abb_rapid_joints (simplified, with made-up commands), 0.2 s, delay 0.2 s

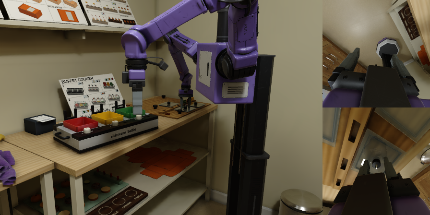R joints 132 45 -69 110 79 -39 -37, 85 -624 34, 0 0 -100, -100 1 0, 44. L joints 168 35 2 114 -21 -71 37, 441 340 270, 0 0 -100, 0 -100 0, 94. Torso joints 843. Base. Camera 453 1180 472, -10 -97 -24, -99 11 1
T_ROB_R: MoveAbsJ [131.9,45.4,-69.0,109.8,79.2,-39.3,-37.4], v10, fine, tool0;
T_ROB_R: g_MoveTo 43.5;
T_ROB_L: MoveAbsJ [168.3,34.8,1.8,114.2,-21.2,-70.7,36.8], v10, fine, tool0;
T_ROB_L: g_MoveTo 94.0;
Set_torso [843.3];
Set_base [0.0,0.0,0.0];

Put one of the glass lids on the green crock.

T_ROB_R: MoveAbsJ [131.9,45.4,-69.0,109.9,79.2,-39.2,-37.5], v10, fine, tool0;
T_ROB_R: g_MoveTo 0.4;
